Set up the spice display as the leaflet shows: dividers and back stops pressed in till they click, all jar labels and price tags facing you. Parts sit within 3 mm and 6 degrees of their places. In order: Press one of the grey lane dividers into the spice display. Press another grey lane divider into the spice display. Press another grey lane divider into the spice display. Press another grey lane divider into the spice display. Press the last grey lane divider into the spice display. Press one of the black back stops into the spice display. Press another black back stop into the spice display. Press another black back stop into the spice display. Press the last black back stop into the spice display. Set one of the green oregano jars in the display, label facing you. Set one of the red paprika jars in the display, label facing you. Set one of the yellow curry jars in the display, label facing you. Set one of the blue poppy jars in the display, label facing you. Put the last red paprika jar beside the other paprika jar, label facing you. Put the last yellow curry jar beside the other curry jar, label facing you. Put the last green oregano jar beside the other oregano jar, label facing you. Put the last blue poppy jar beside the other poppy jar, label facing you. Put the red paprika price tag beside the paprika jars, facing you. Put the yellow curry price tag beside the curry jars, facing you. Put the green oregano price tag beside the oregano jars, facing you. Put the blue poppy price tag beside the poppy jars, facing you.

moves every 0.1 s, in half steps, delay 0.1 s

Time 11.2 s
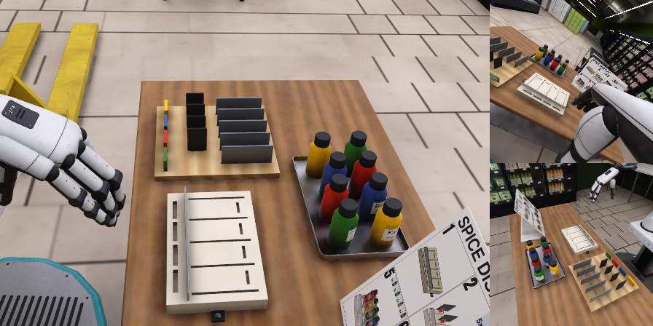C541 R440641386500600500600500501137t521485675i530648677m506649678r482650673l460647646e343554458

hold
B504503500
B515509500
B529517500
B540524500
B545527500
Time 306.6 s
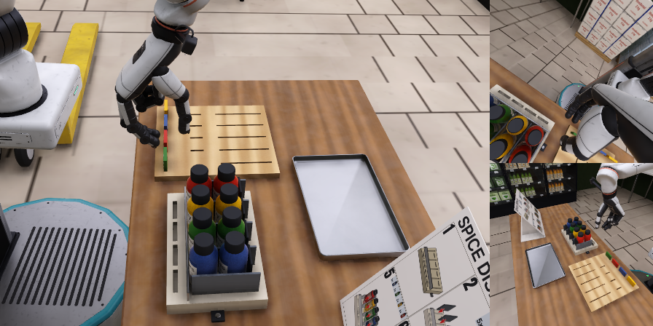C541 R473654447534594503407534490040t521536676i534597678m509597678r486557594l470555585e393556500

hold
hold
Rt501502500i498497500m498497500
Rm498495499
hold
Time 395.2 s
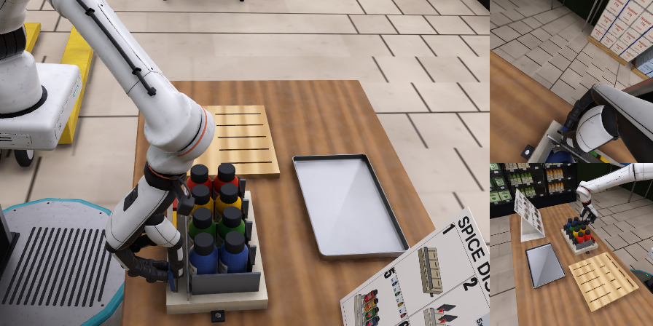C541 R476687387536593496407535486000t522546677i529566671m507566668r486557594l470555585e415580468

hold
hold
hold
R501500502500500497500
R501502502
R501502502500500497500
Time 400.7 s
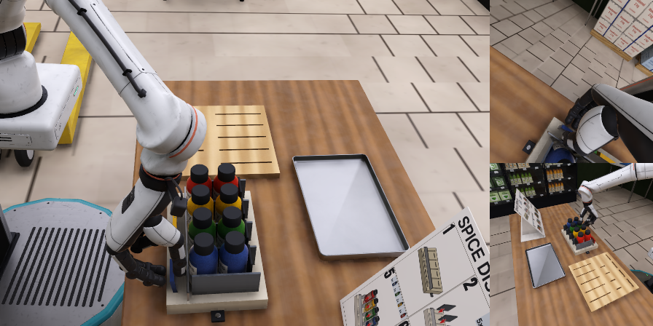C541 R477686388541591498409540487014t520547676i529583677m506582675r486557594l470555585e413578468

R491486502t500505500
R487488502t501505500
R487492502t501504500
R490494503t501500501i500501500m500501501
Rt501497501m500502502
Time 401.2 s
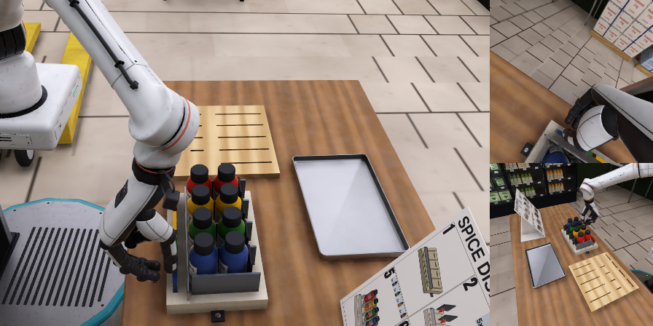C541 R475684388541591498410541487009t521552676i529583677m506582676r486557594l470555585e411576469

Ri501501501
hold
Rt501499500m500501501
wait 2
R490492503
R479484505
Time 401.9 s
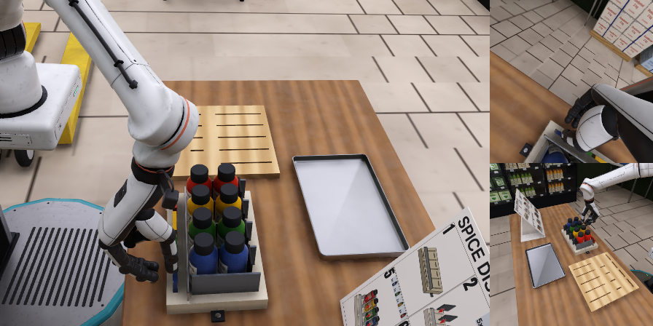C541 R475684388541591498409540487014t523549677i530584678m506584678r486557594l470555585e410576469

R469476508
R462474513
R459468518
R456462528
R453456537
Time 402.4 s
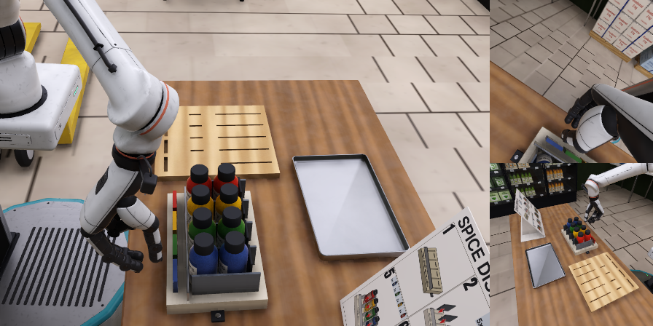C541 R466677391542591497410541487014t523549677i530584678m506584678r486557594l470555585e402568475

R455458540
R472472526
R490490510
hold
hold
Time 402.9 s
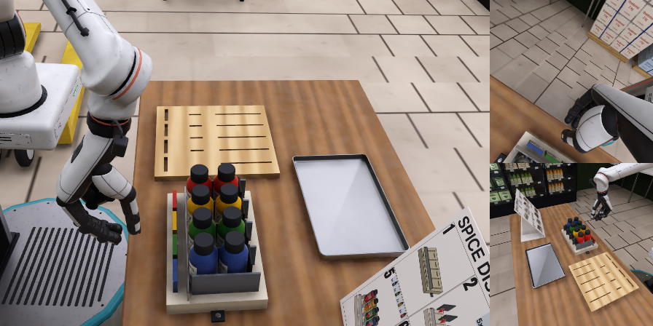C541 R458671397541591497410541487014t523549677i530584678m506584678r486557594l470555585e397563481

hold
hold
R487480527t499494500i504506500m503506500
R477464554t499489500i504512500m503511500
R474458566t499484500i503516500m503516500
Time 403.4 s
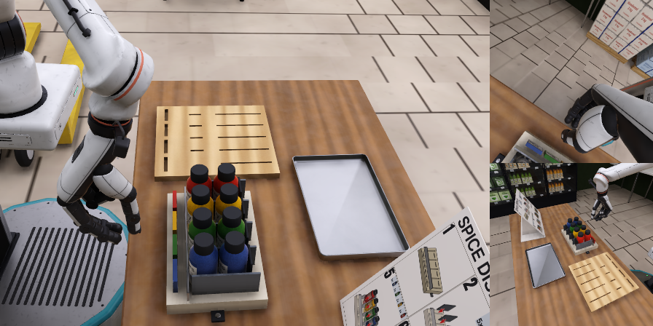C541 R457668401541591498410541487020t522546677i532587678m507588678r486557594l470555585e393560486

R480464564t499483500i501517500m501517500
R485466561t500482500i500517500m500517500
R484468556t500482500i500517500m500517500
R485472551t500482500i500517500m500517500
R489476545t500482500i500517500m500517500
